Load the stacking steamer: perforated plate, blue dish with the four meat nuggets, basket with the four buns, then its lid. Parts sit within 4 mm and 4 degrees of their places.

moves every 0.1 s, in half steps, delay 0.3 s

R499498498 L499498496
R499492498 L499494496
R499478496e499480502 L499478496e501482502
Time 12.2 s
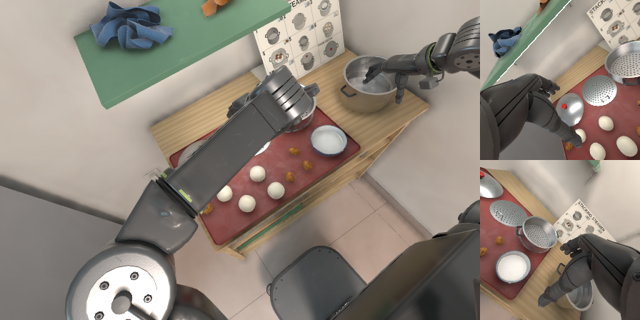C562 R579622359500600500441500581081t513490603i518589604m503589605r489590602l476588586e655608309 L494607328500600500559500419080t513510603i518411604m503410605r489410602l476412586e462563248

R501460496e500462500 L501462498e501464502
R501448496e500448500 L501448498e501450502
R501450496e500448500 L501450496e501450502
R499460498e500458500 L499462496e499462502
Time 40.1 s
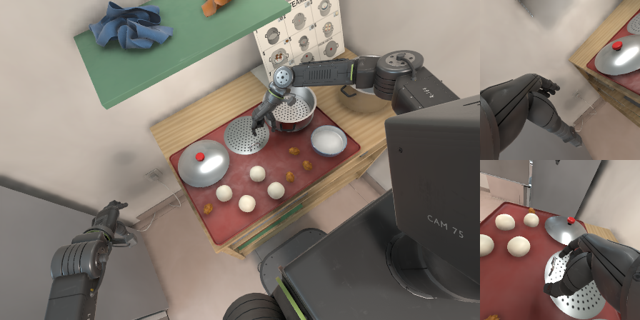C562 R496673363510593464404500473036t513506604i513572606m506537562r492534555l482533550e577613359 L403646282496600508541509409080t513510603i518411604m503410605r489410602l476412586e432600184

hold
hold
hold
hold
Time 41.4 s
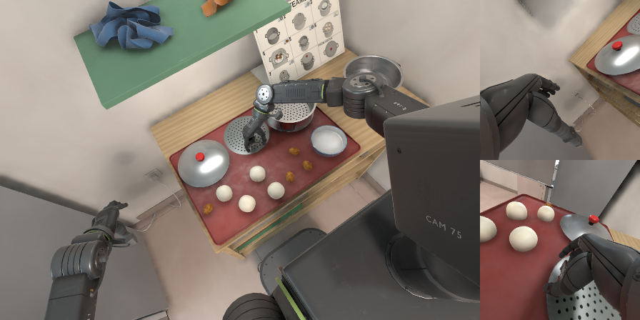C562 R491689359515593466409500459036t513506604i513572606m506537562r492534555l482533550e565623354 L403646282497600508541509409080t513510603i518411604m503410605r489410602l476412586e432600184

hold
hold
hold
Rt500507501i500495500
Rt500512501i500490500
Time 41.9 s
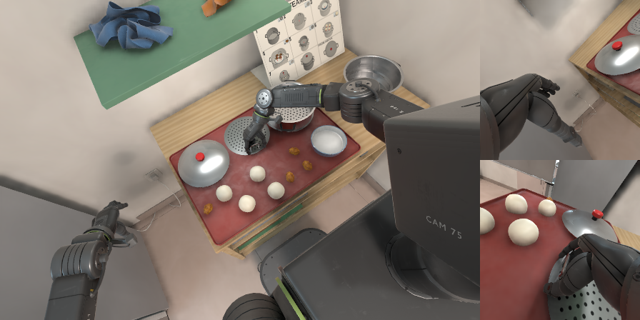C562 R491692359516593466409500459036t513506604i513572606m506537562r492534555l482533550e565624353 L403646282497600508541509409080t513510603i518411604m503410605r489410602l476412586e432600184

Rt500512500i500489500
Rt500510500i500490500
Rt500503499i500495499
Ri500497500
Rt500500499i500498500
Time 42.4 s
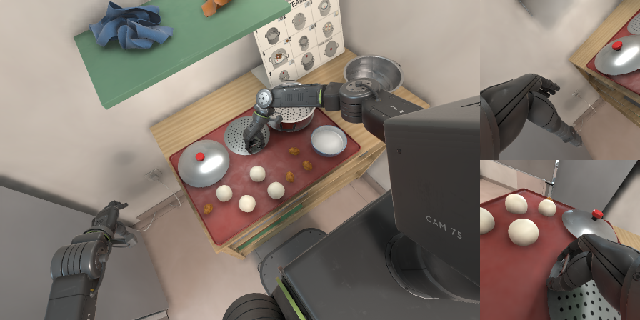C562 R491692359516593466409500459019t513518605i513561606m506537562r492534555l482533550e565624353 L403646282497600508541509409080t513510603i518411604m503410605r489410602l476412586e432600184

Rt500504499i500495499m500500499r500500499l500500499
Rm500500498r500500498l500500498
Ri500496499m500500497
Rr500500498l500500498
Rm500500498r500500498l500500498
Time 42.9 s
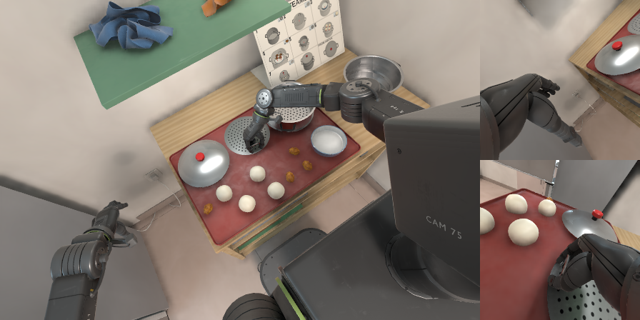C562 R491692359516593466409500459012t513522604i513556605m506537561r492534554l482533549e565624353 L403646282497600508541509409080t513510603i518411604m503410605r489410602l476412586e432600184

Rt500502500i500498500m500500498
Rr499501498
hold
Rt500503500i500497500
R502498500503500503500
R502498500511500505500
R502498500517500508500t499502500e520486511
R502496500521500509500t499501500i500499500m500500501r500499501
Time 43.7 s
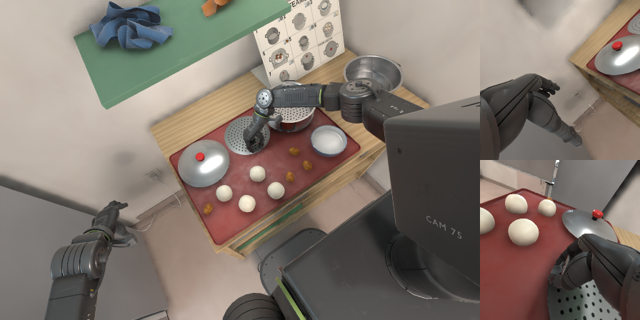C562 R491692359515593466409500459011t513522604i513555605m506537557r491535551l482533547e565624353 L403646282497600508541509409080t513510603i518411604m503410605r489410602l476412586e432600184

R502494500517500508500l500500501
R500492498t499501500m500500502r500499502
R498492498i500499500
R497492497m500500502l501500501
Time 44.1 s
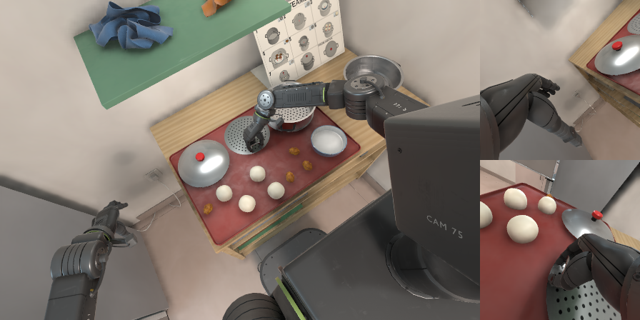C562 R491692360512596476409501459012t513521604i513555605m506537558r491534551l482533547e569622355 L403645282497600508541509409080t513510603i518411604m503410605r489410602l476412586e432600184

R497488497t499500500r500500501
R500482498
R498472500r500500501l500500501
R494464499i499499499m500500501
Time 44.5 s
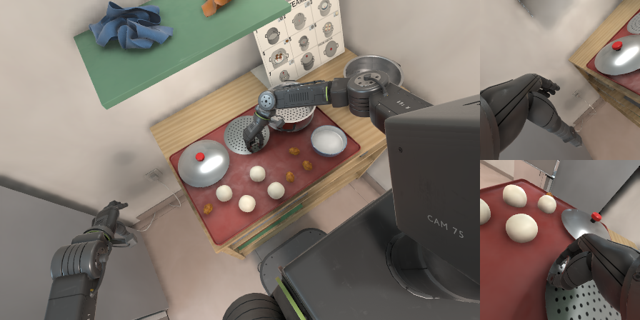C562 R490691360511597478409501459013t514521604i513556606m506537559r491534553l482533548e569621355 L403646282497600508541509409080t513510603i518411604m503410605r489410602l476412586e432600184

R490460498
R486460499
R488466499m500500501
hold
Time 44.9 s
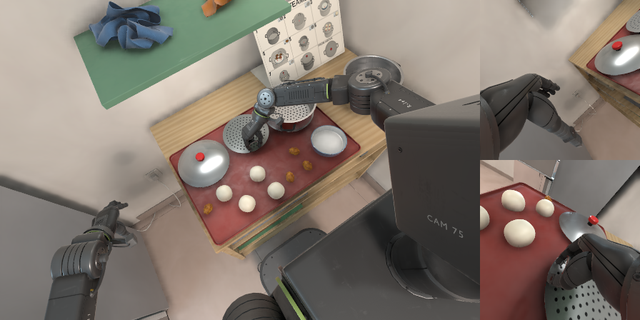C562 R489686360510597478409500459013t514521605i513556606m506537560r491534554l482533549e570619356 L403645282497600508541509409080t513510603i518411604m503410605r489410602l476412586e432600184

R498490500502500502500
hold
hold
hold
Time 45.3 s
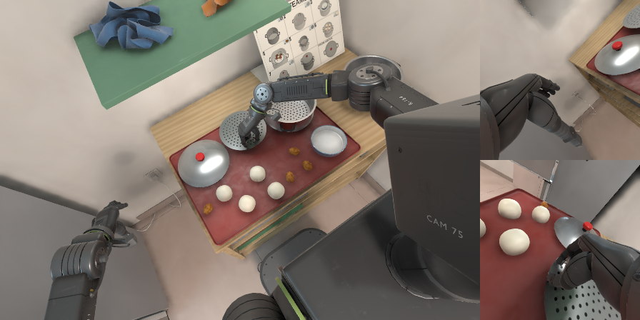C562 R487682360511597478409501459013t514521605i513557605m506536560r491534554l482533549e569617357 L403646282497600508541509409080t513510603i518411604m503410605r489410602l476412586e432600184

R502480498
R502458498
R504432499e511458515
R508416500500504500500
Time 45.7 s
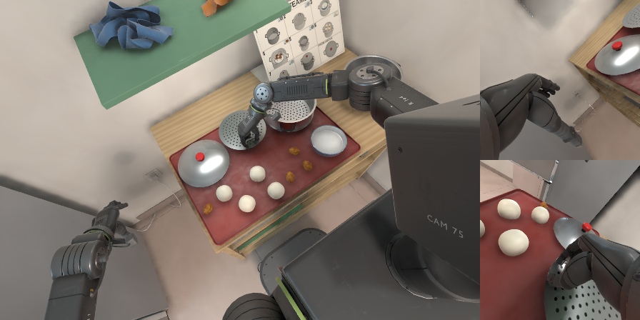C562 R487681360510597478409500459013t514521605i513557605m506536560r491534554l482533549e569617357 L403646282497600508541509409080t513510603i518411604m503410605r489410602l476412586e432600184

R518402504500518500500
R529400508498532500500
R540416513498546502500
R547442518496556501500
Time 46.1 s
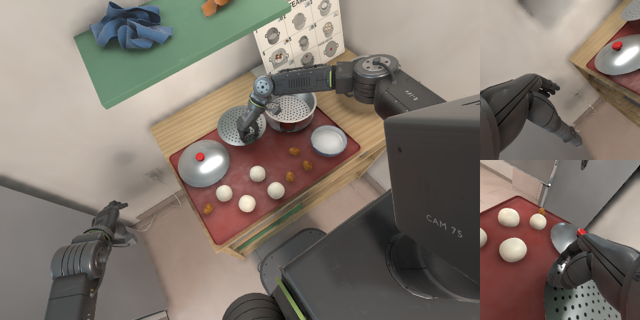C562 R487670360510597478408500460013t514521605i513557605m506536560r491534554l482533549e574608360 L403646282497600508541509409080t513510603i518411604m503410605r489410602l476412586e432600184

R552466524496562501500e582462501
R551482529496564501500e574460498
R552488534496564501500e571464493
R553492538496564501500
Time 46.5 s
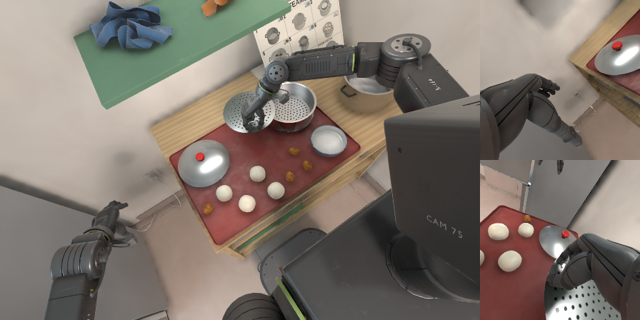C562 R493656362503597475401500488013t514521605i513557605m506536560r491534554l482533549e588600362 L403645282497600508541509409080t513510603i518411604m503410605r489410602l476412586e432600184

R556492543496564501500
R557492547498566502500
R558492552498566502500
R559492556498566502500
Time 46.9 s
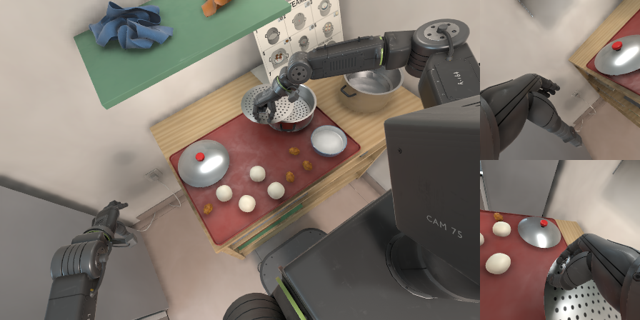C562 R502654369492596474404500528013t514521605i513557605m506536560r491534554l482533549e601594360 L403645282497600508541509409080t513510603i518411604m503410605r489410602l476412586e432600184

R563492559498564502500
R566492562498566502500e543494483
R572492565498566502500
R575492569500566502500
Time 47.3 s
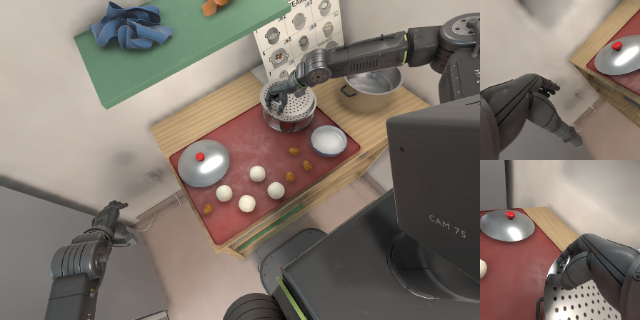C562 R512653379481595477423500563013t514521605i513557605m506536560r491534554l482533549e611593357 L403645282497600508541509409080t513510603i518411604m503410605r489410602l476412586e432600184

R579492570500566502500
R583494571500566502500
R587494572500566502500
R593494573500566502500
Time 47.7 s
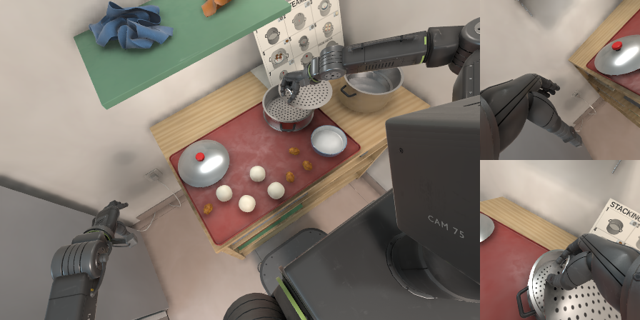C562 R524652391472595485454500589013t514521605i513557605m506536560r491534554l482533549e619593354 L403645282497600508541509409080t513510603i518411604m503410605r489410602l476412586e432600184

R596492574500566500500e521500488
R602492575500566500500e517496489
R607492574500566500500e514496491
R609492573502566502500e510500492
